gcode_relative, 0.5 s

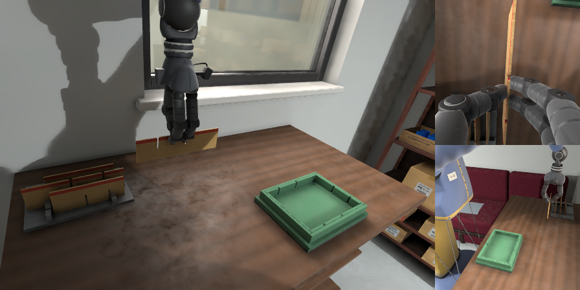R 739 44 190, -3 0 -100, -100 3 3, 0, tips 0 -9 175, 15 9 177, -15 9 177. Camera 264 282 447, 70 -54 -46, -56 -82 11

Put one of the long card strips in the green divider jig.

G91 G1 X-64.4 Y-85.0 Z-0.6 A0.0 B0.4 C0.0 S0.0
